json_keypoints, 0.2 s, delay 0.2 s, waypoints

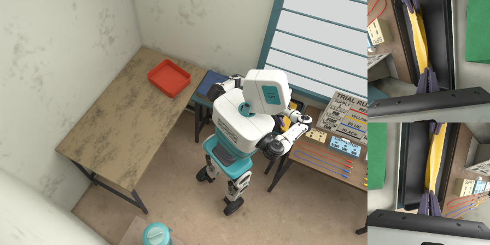R 450 -62 843, 27 -49 -83, 36 -75 56, 4. L 609 27 842, 26 -46 -85, -36 77 -53, 3. Base. Camera -673 -509 2596, 28 44 -85, 81 -59 -4
{"right": {"points": [417.0, -3.2, 942.2, 445.7, -53.1, 836.2, 454.2, -71.1, 849.7]}, "left": {"points": [578.5, 82.9, 943.8, 605.2, 36.1, 836.0, 613.6, 18.5, 848.2]}, "base": [0.0, 0.0, 0.000]}

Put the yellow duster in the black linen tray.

{"right": {"points": [414.0, 3.2, 930.1, 442.6, -46.4, 824.0, 451.3, -64.7, 837.7]}, "left": {"points": [573.3, 90.1, 931.8, 600.2, 43.4, 823.9, 608.8, 25.1, 836.6]}, "base": [-0.6, 0.0, 0.000]}
